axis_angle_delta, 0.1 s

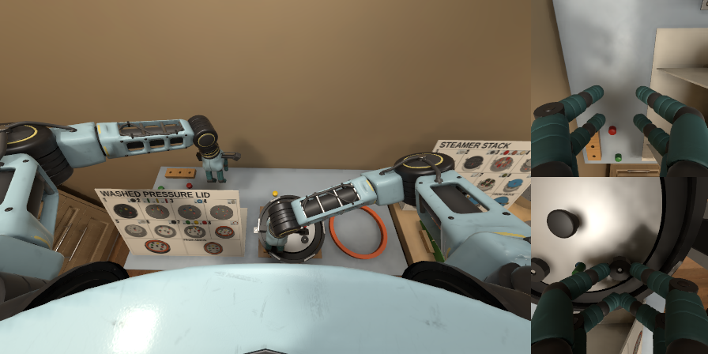R 241 -27 89, -1 8 -100, -100 5 1, 19, tips 19 -17 130, 19 18 131, -19 5 127, -19 -5 127. L 459 171 156, 0 0 -100, -100 3 0, 34, tips 18 25 131, 19 -25 131, -19 -25 131, -19 25 131. Base. Head 0 60. Camera 120 0 731, 49 0 -87, 0 -100 0

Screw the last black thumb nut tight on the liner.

right position: 0.6 -0.1 0.0; rotation: 0.01 -0.02 -1.00 19.6; gripper: 2.1; thumb: 0.0 -0.2 0.0; index: 0.0 0.2 0.0; middle: 0.0 0.2 0.0; ring: 0.0 -0.2 0.0
left position: 0.0 0.0 0.0; rotation: 0.98 -0.19 0.00 0.1; gripper: 3.4; thumb: 0.0 0.1 0.0; index: 0.0 0.0 0.0; middle: 0.0 0.0 0.0; ring: 0.0 0.0 0.0
base: 0.0 0.0 0.0
